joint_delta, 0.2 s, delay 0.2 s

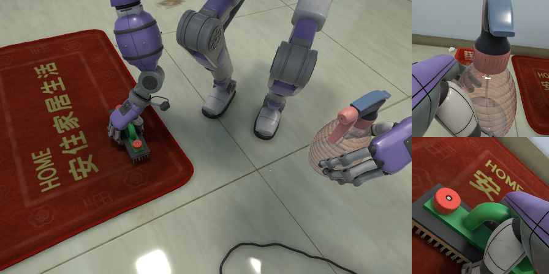R joints 49 31 -78 56 -34 -47 139, 309 -285 22, -5 -1 -100, 84 -54 -4, 46, tips 18 11 124, 22 72 125, 4 71 125, -13 70 122. L joints 75 91 -90 118 21 13 75, 359 249 365, -18 -58 -79, -96 27 2, 81, tips 16 -1 124, 21 -96 125, 4 -97 125, -12 -90 122. Torso joints 4. Base. Camera 761 122 775, -59 -20 -78, -42 90 9

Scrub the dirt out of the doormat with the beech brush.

R531415520454542483421485t501545488i498476493m501489496r500494498 L500500501501497499503485t501456493i499531500m500515499r500505500 B500500499
